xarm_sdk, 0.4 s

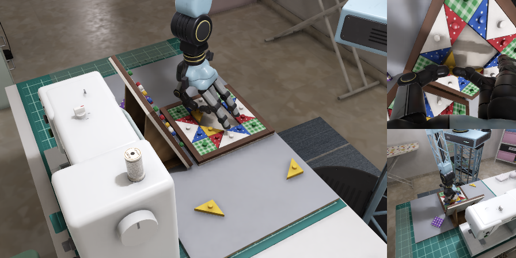R 511 245 62, -7 -1 -100, -100 -5 7, 5, tips 0 -17 158, 30 109 169, 0 12 160, -30 109 169. Camera 7 1019 863, 41 -60 -69, -84 -55 -2
arm.set_servo_cartesian([510.5, 244.6, 62.0, 175.8, -0.2, -87.3])
arm.set_gripper_position(30)
arm.move_thumb(0.0, -16.9, 158.4)
arm.move_index(30.3, 108.8, 169.0)
arm.move_middle(0.0, 11.9, 160.2)
arm.move_ring(-30.3, 108.7, 169.0)

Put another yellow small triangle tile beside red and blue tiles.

arm.set_servo_cartesian([510.3, 243.4, 49.9, 175.8, -0.2, -88.8])
arm.set_gripper_position(0)
arm.move_thumb(0.0, -14.3, 157.2)
arm.move_index(30.3, 108.4, 169.2)
arm.move_middle(0.0, 7.6, 158.4)
arm.move_ring(-30.3, 109.1, 168.9)
